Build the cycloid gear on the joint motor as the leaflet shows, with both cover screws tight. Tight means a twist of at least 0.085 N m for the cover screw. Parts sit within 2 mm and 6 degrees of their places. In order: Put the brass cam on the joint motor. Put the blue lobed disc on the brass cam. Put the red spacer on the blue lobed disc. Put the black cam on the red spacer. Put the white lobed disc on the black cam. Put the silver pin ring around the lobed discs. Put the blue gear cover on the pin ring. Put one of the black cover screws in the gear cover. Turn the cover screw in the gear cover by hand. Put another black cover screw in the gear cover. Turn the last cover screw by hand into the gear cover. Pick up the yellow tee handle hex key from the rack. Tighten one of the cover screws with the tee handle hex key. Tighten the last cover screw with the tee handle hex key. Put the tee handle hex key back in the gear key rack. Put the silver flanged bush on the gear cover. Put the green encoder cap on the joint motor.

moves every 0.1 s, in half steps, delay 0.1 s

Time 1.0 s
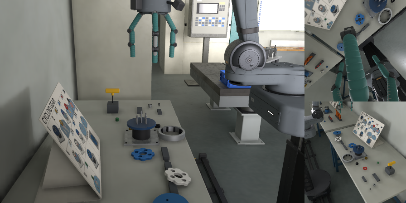C518 R498534469500600500495500600128e557460465

hold
B500496500
B500487500
B500473500
B500460500
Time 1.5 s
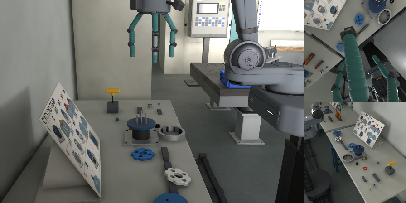C518 R497534472500600500495500600128e556460467

B500450501
B500443501
B500438501
B499436500
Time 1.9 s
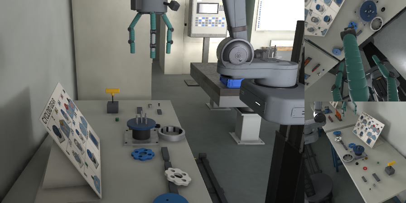C518 R496534491500600500494500600128e555460487

B499437500
B500442501
B500450501
B500460500
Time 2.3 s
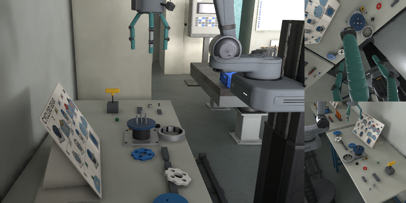C518 R495534521500600499494501600128e554460514

B500472500
B500485500
hold
hold
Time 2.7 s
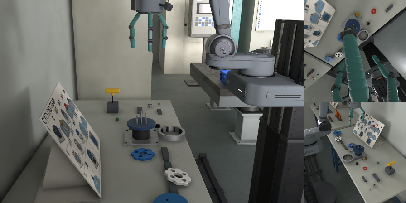C518 R494534532500600499494501600128e553460527

hold
hold
hold
hold
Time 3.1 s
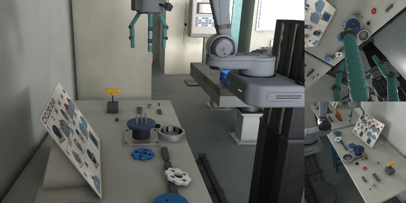C518 R494534531500600500494500600128e553460527

hold
hold
hold
R493516509500492500460
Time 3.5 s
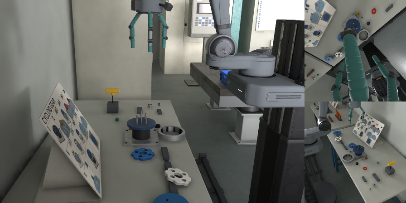C518 R494534531500600500494500600128e553460527

R489532520500482500460
R482548529500474500460
R479558537500468500460
R477564538500466500460
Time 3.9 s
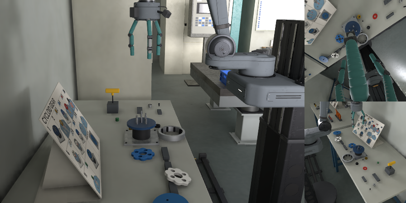C518 R492542535501600500480500598103e550460529

R478566540499466503460
R479566537499466503460
R480564539501464502460
R478562540501464502464
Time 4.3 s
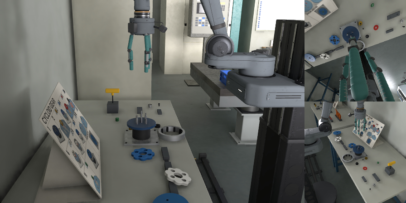C518 R487556544501600500455501589067e543462534

R475562539501464502500
R478562540500466500500
R480564539500466500500
R478564540501464502500
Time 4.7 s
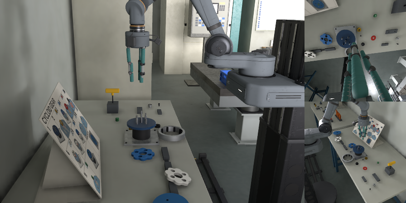C518 R482570552501600500434501575035e533466541

R479562542499464503500
R480562541499466503500
R481564538501466502500
R484564529501472502500
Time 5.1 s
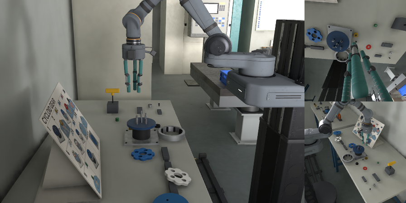C518 R478584561501600500416501555035e523473548

R490564517501478502500
R495564509501484502500
R499564503501488502500
R500566500501490502500
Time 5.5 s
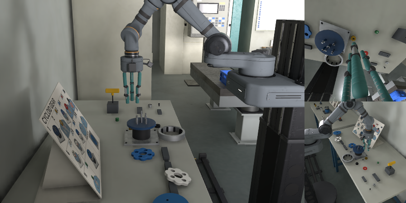C518 R476596564501600500409501542035e515480553

R499566498501490502500
R500566500501490502500
R500564500501492502500
R498554501500492500500
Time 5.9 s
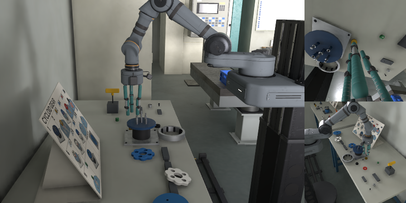C518 R476613564501600500406501534035e508488555

R498540501498494501500
R500520500
R500506500501500502500
hold
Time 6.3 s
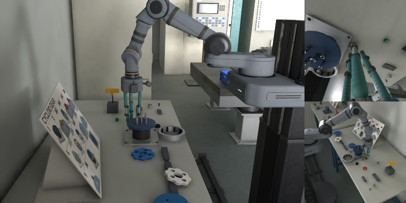C518 R476620564500600500405501531035e504495556

hold
R500508500
R499518498
R497526497
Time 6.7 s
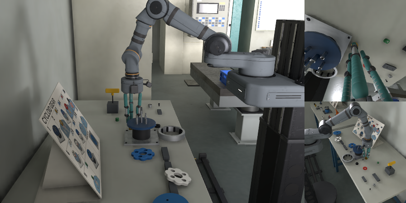C518 R476621564500600500405500531035e504495556

R495528498
R497526499
R500522500
R500518500
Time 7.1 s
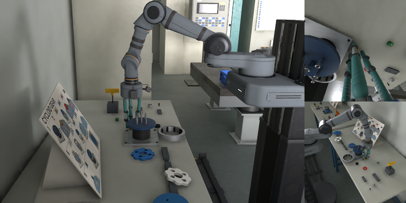C518 R475627563500600500405500531035e502500556

R500514500
R500508500
hold
hold
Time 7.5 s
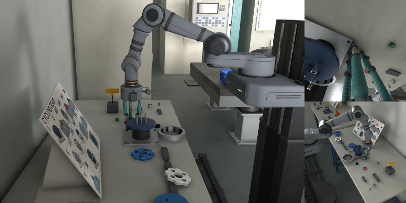C518 R475629563500600500405500531035e500502557

R502498499
R502498499500500500490
hold
hold
hold
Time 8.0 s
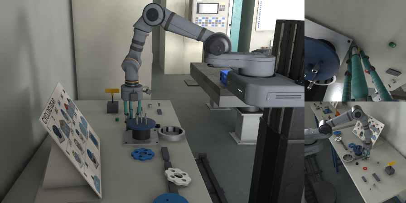C518 R476629563500600500405500531029e501502557

R499500498500500500494
hold
hold
hold
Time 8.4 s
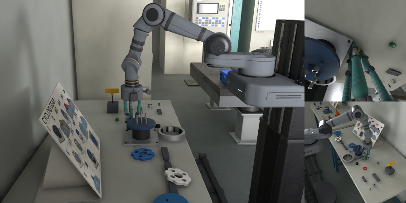C518 R475629563500600500405500531028e501502556

R500482500500504500500
R500462500500508500500
R502442499500512500500
R504430498499516498500
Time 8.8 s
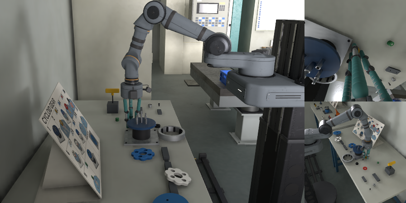C518 R475625563500600500406500534028e502499556

R502422499499518498500
R501420497499518498500
R503426488500520500500
R510432476500522500500
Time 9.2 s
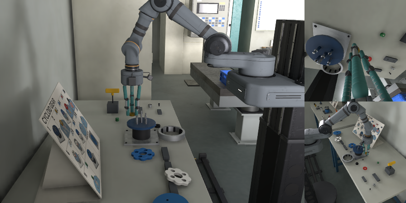C518 R476609563500600500411500545028e509487554

R517438463499524498500
R522444454499526498500
R524458449499526498500
R527472445499522498500
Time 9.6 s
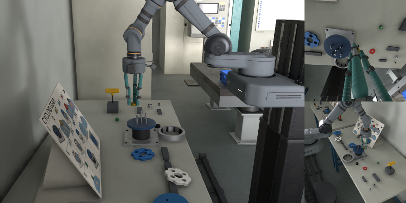C518 R479595556499600500420500560028e517477547

R527488441499518498500
R527500441499516498500
R525510450499512498500
R518516466500508500500
